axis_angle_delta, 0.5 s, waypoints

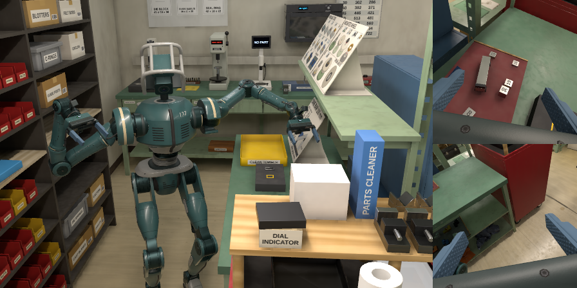R 290 -357 345, 71 48 -52, 57 -82 1, 110. L 338 597 207, 84 -11 -53, -13 -99 0, 110. Base. Camera 1907 -429 887, -88 32 -35, 35 94 -2

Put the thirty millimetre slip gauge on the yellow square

left position: 0.9 -0.3 -5.0; rotation: 0.08 0.48 -0.88 6.6; gripper: 5.7
base: 0.0 0.0 0.0
